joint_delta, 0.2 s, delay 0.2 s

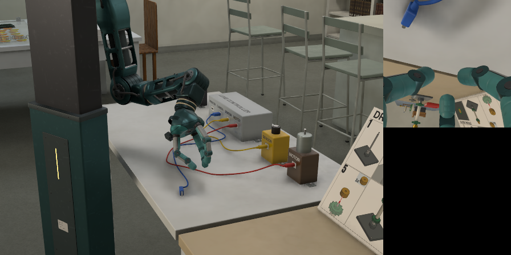R joints 86 3 108 -45 -101 -46, -4 -413 938, -22 -61 -76, 81 -55 21, 30, tips 0 -25 153, 19 11 153, -19 11 153. Torso joints 773. Base. Camera -1131 -1250 1538, 75 58 -34, 61 -79 0

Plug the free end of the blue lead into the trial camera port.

R502499451518403801486t500507497i491495496m509495496 B500500500
